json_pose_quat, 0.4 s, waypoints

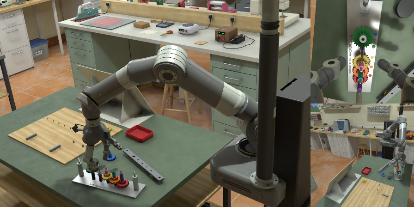R 595 308 110, 1 0 -100, 26 -96 0, 61, tips 0 -43 176, 30 117 163, 0 41 178, -30 115 166. Base. Camera -591 1182 1042, 63 -65 -43, -74 -66 -8
{"arm": {"position": [0.595, 0.308, 0.110], "rotation": [0.000, -0.991, -0.133, -0.007], "gripper": 0.061, "thumb": [0.000, -0.043, 0.176], "index": [0.030, 0.117, 0.163], "middle": [0.000, 0.041, 0.178], "ring": [-0.030, 0.115, 0.166]}, "base": [0.000, 0.000, 0.000]}

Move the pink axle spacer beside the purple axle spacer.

{"arm": {"position": [0.568, 0.301, 0.110], "rotation": [-0.001, -0.992, -0.128, -0.001], "gripper": 0.062, "thumb": [0.000, -0.044, 0.176], "index": [0.030, 0.125, 0.157], "middle": [0.000, 0.042, 0.178], "ring": [-0.030, 0.125, 0.157]}}
